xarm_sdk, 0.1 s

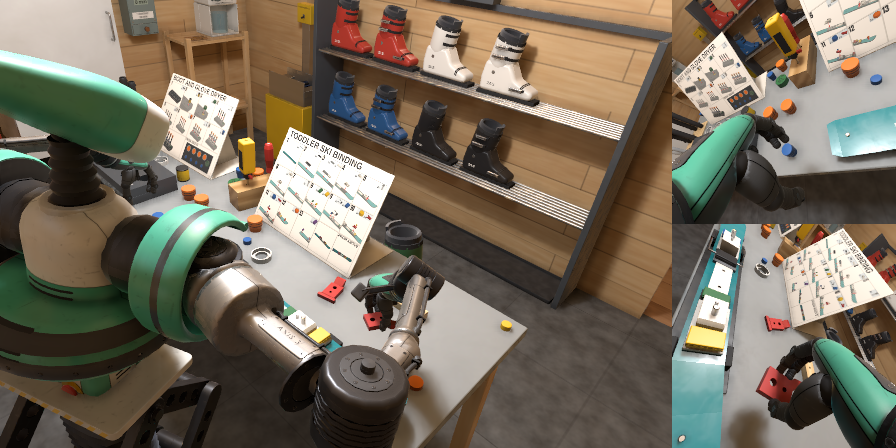R 327 -413 120, 2 0 -100, 76 65 1, 33, tips 15 23 124, 24 71 125, 6 71 125, -10 42 56, -22 42 51. L 434 300 171, 0 1 -100, -100 0 0, 63, tips 15 -8 125, 24 -85 125, 6 -86 126, -10 -40 66, -22 -39 60. Base. Camera -371 -571 817, 78 30 -55, 39 -92 5
right.set_servo_cartesian([327.2, -412.6, 120.4, 179.2, 0.8, 130.3])
right.set_gripper_position(289)
right.move_thumb(15.3, 23.4, 124.1)
right.move_index(23.7, 71.3, 125.3)
right.move_middle(6.1, 70.9, 125.2)
right.move_ring(-10.0, 42.3, 56.1)
right.move_little(-21.8, 41.7, 50.8)
left.set_servo_cartesian([434.3, 299.6, 171.1, 180.0, 0.6, -90.1])
left.set_gripper_position(554)
left.move_thumb(14.8, -8.1, 124.6)
left.move_index(23.8, -85.5, 125.4)
left.move_middle(6.3, -85.9, 125.6)
left.move_ring(-9.7, -40.0, 66.1)
left.move_little(-21.6, -39.3, 59.6)
base.move(0.0, 0.0, 0.0)

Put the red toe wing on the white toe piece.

right.set_servo_cartesian([330.2, -405.9, 120.8, 179.1, 0.8, 139.8])
right.set_gripper_position(161)
right.move_thumb(17.1, 42.8, 118.6)
right.move_index(22.6, 61.8, 123.3)
right.move_middle(6.3, 60.5, 122.3)
right.move_ring(-10.1, 42.5, 55.8)
right.move_little(-21.4, 41.7, 50.8)
left.set_servo_cartesian([434.4, 299.7, 171.1, 180.0, 0.6, -90.1])
left.move_thumb(14.8, -7.9, 124.6)
left.move_index(23.8, -84.8, 125.4)
left.move_middle(6.3, -85.2, 125.6)
left.move_little(-21.4, -39.4, 59.6)
